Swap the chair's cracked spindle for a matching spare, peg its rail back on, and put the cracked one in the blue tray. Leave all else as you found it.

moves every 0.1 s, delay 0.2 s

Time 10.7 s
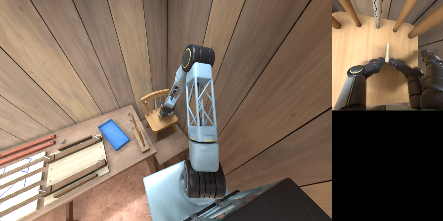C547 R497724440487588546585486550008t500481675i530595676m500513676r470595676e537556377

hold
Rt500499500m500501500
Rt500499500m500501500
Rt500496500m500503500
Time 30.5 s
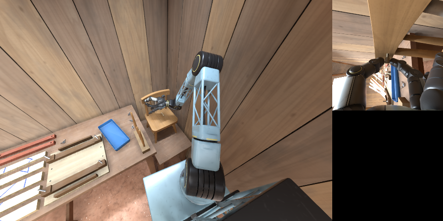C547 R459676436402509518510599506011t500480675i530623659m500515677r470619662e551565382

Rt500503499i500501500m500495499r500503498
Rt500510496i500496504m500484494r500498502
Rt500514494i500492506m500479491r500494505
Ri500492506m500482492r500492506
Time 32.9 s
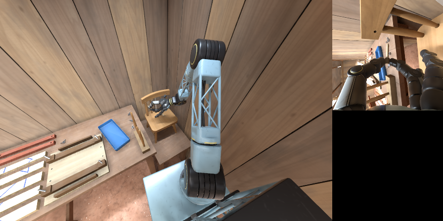C547 R470683423414551500550586508006t500483675i530595676m500513677r470596676e540546368

R506513499504494472500
R506514499505495472500
R505514500507495473500
R505516502509495473500e458491480
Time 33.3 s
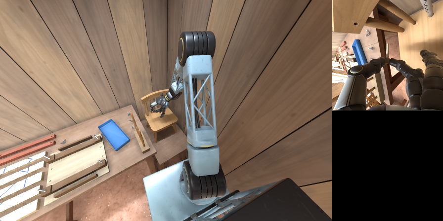C547 R474689423440580496578560518006t500483675i530595676m500513677r470596676e524539360

R506517503511496474500e462494482
R507519504514496475500e462497483
R506520504516496477500e461500484
R505522505518495480500e463504489
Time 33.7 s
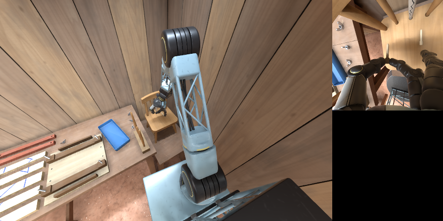C547 R478697424472596506592525530006t500483675i530595676m500513677r470596676e509536353

R506525507519494484500e467509496
R508527509519493489500
R509529510517492493500
R509526511514492497500
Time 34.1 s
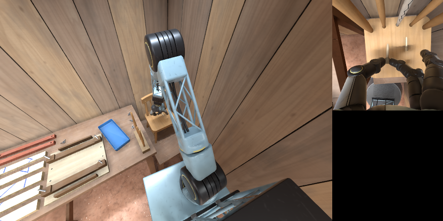C547 R481707428492595530591495540006t500483675i530595676m500513677r470596676e499539353

R506523511511493500500e526518530
R504521510508493502500e526518528
R502519507505495503500e523518524
R502517505503497503500
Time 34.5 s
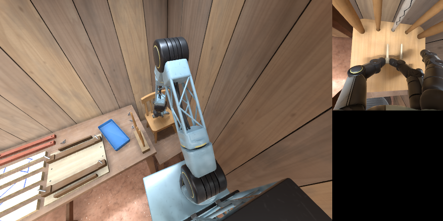C547 R484717433490589544586486549006t500483675i530595676m500513677r470596676e507547365

R501515503502498502500
R500514501
R500509500
hold
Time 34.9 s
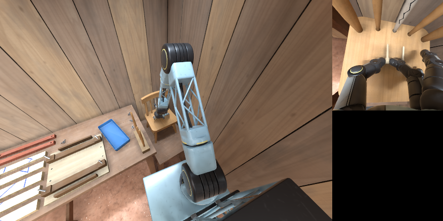C547 R484723435487588546585486551006t500483675i530595676m500513677r470596676e512551370

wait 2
Rt500508497m500486494r500499500
Rt500503499m500495498
Rt500499500m500501500r500501500
Rr500501500
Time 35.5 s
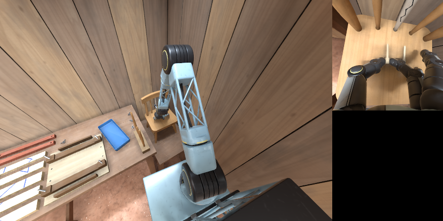C547 R484724434486588546585487551006t500483675i530595676m500513677r470595676e513553372

Rt500499500
Rt500499500m500500499
Rt500497500m500502500
Rt500495500m500504500
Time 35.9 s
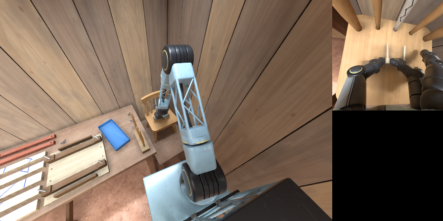C547 R484724434486588546585487551010t500482675i530595676m500515677r470596676e513553372

Rt500495500
Rt500495500m500502500
R500498500t500496500
R500489500501500500500t500491501i500514493m500506501r500514492
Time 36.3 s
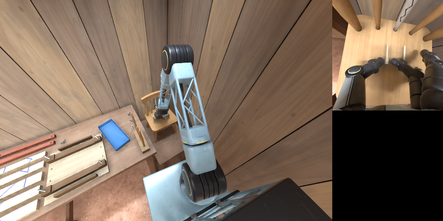C547 R484724434486588546585487551017t500478674i530595676m500518677r470596676e513553372

R500477500503499500500t500490501i500520489m500510501r500521487
R499468501509496501500t500489501i500522486m500513501r500520487
R498465502516494503500t500489501i500516489m500514501r500514490
R498471502521492504500t500488501i500512491m500513500r500510492
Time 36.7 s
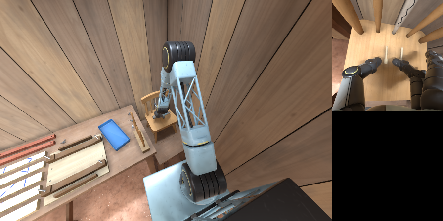C547 R484715435485585551584484552035t500469675i530612667m500527678r470614666e515547367

R497477502524490504500t500487500i500507494m500513500r500507494
R497481501525489503500t500488500i500503497m500511500
R497480501526489502500t500493500i500501499r500502498e501517516
R497479502527489500500t500496500
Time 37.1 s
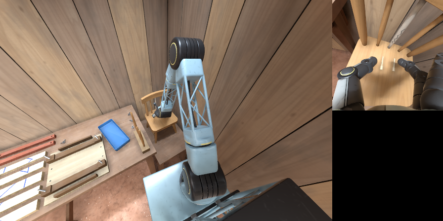C547 R483704436474564572577469555063t500456676i530621660m500542678r470623658e522547368

R497480503527489497500
R497480503527489494500i500504496
R496480503526490491500
R495480504525491488500
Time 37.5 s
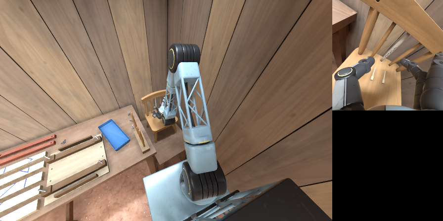C547 R482696437464539585568448552070t500452676i530622659m500545678r470624657e520553373

R495480505525492486500i500504496
R496481504523493484500i500503497
R497482504522495482500
R497482505521495480500
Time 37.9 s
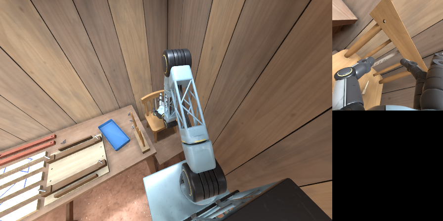C547 R479685439457514589545418535070t500452676i530621660m500545678r470624657e511560376

R497483505520496480500
R497484504519497481500i500503497
R497485503517497483500
R498489503513498487500
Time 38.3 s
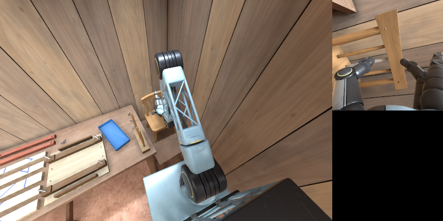C547 R478678441453502588516402511070t500452676i530620661m500545678r470624657e502561374

R499492502509499492500i500503497
R500496501504500496500
Ri500503497
R500500500500500500500i500506494
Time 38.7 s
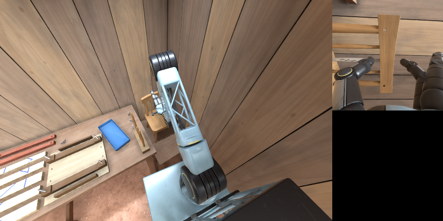C547 R477674442451497587501400498070t500452676i530618662m500545678r470624657e498561373

hold
Ri500505496m500501500
Rt500493503i500500499m500507502r500496504
Rt500479504i500492506m500517502r500485511
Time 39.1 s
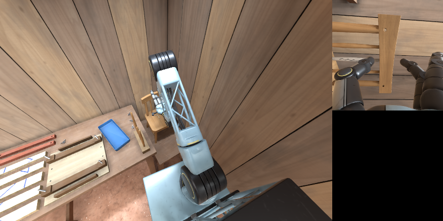C547 R477674442451497587501400498070t500452676i530619662m500545678r470624657e498561373

Rt500465503i500481513m500533502r500474518
Rt500462498i500474515m500533499r500475516
Rt500474496i500478511m500524498r500479511
Rt500486496m500516497
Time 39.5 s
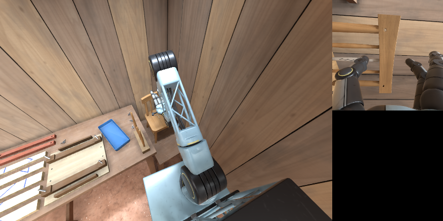C547 R477674442451497587501400498130t500422680i530604672m500575681r470603673e498561373

Rt500494498
Rm500505499
R500500501t500500499i500498500m500498499r500497500
R497500507500501500500t500505500i500494500m500494500r500494500
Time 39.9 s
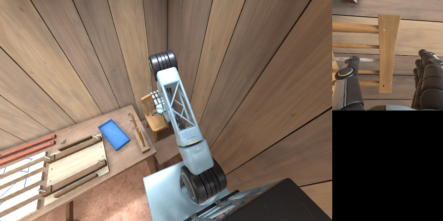C547 R477674442451497587501400498152t500408676i530591678m500591678r470591678e498561373

R494501514t500508500i500491500m500491500r500492500
R492501516500501500500t500510500i500490500m500490500r500490500
R492500515500501500500t500510500i500490500m500490500r500490500
R493500512500501500500t500509500i500490500m500490500r500489500
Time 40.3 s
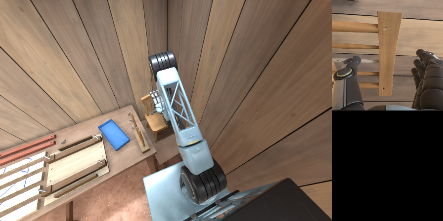C547 R475674447452497588502400497142t500416677i530581678m500581678r470582678e497562373

R495499511500501500500t500507499i500489500m500490500r500490500
R496500510t500506499i500489500m500489500r500489500
R495499509t500506499i500488500m500489500r500489500
R494500509t500507500i500488500m500489500r500489500
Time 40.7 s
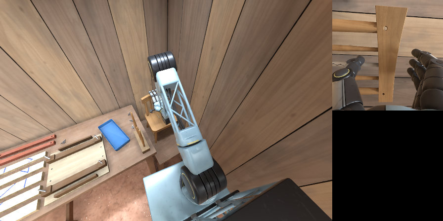C547 R473674452453497588502400497120t500425676i530568678m500569678r470569678e497562373

R495500509t500508500i500488500m500489500r500489500
Rt500509500i500489500m500489500r500489500
Rt500510500i500489500m500489500r500488500
R500499500t500510500i500488500m500488500r500488500
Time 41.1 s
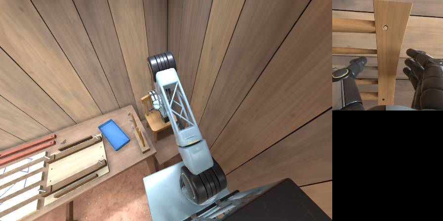C547 R471674455453497588502400497099t500433676i530554678m500555678r470556678e496563373

Rt500510500i500488500m500488500r500488500
Rt500510500i500488500m500488500r500488500
Rt500510500i500488500m500488500r500488500
Rt500510500i500495500m500495500r500495500
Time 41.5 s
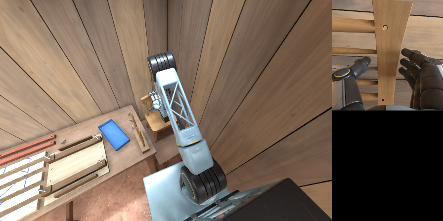C547 R471674455453497588501400497075t500444676i530541678m500542678r470542678e496562373

Rt500511500i500495500m500494500r500495500
Rt500512500i500501500m500499500r500500499
Rt500512500
Rt500501499i500498499m500498499r500498499
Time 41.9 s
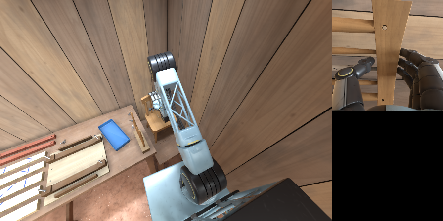C547 R471674455453497588502400497057t500455676i530536678m500536679r470536678e496562373

Rt500506498i500493498m500494498r500494499
Rt500513496i500488498m500488497r500488498
Rt500521494i500486497m500486497r500486497
hold
Rt500522494i500485497m500485497r500485497
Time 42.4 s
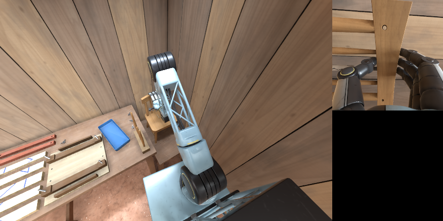C547 R471674455453497588502400497051t500461675i530535678m500535678r470535678e496562373

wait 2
R501494499
R501487499e500488491
R500482499e500485488
R500481499
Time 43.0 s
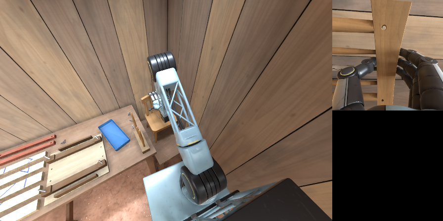C547 R471672455453497588502400497049t500460675i530533678m500532678r470532678e497560371

R501480499i500488497m500488497r500489497
R501482498499500499500
R503492494494500496500
R506503489489500494500
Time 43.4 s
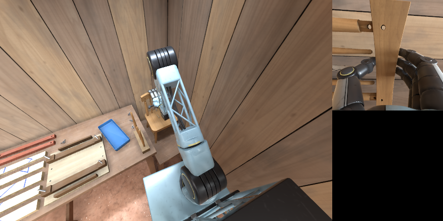C547 R471665455453497588502400497049t500459675i530532678m500532678r470532678e497555368

R510515484484500491500
R512524481480500489500
R512527479477500487500
R512528478476500486500
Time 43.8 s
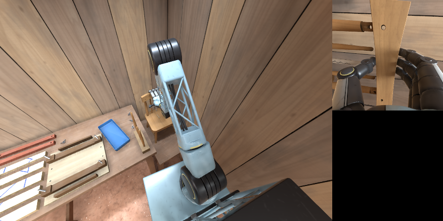C547 R474668450454518587492402516049t500460675i530532678m500532678r470532678e501543358

R512528478475500486500
R512529480475500486500
R512529481475500487500
R512529480476500487500
